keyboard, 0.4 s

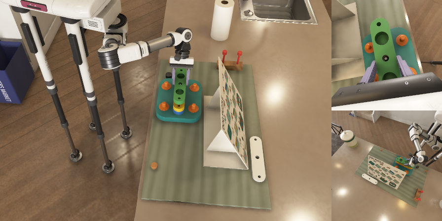R 80 1092 1121, -4 86 -50, -100 0 8, 54. Base. Camera 1226, 1 76 65, 100 -1 0

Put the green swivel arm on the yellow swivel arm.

> f10 x10
